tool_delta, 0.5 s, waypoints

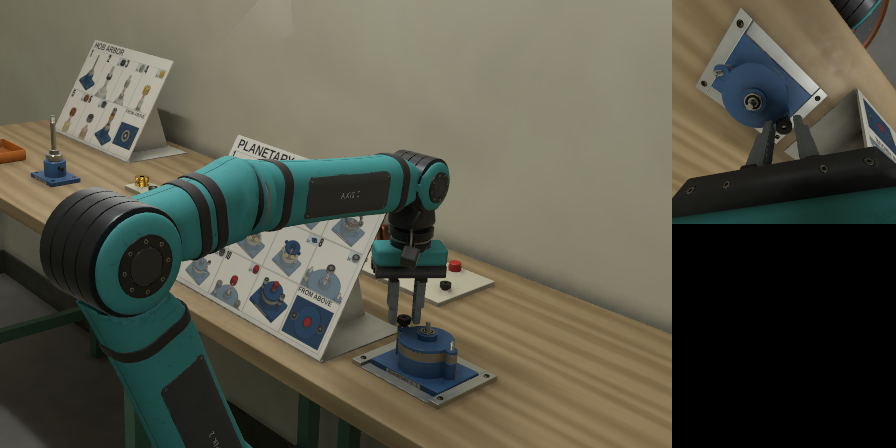R 140 616 1327, 0 100 0, -99 0 -14, 27. Base. Camera 696, 2 33 94, 100 -5 0

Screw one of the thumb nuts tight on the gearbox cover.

R501500499500500521486 B500500500
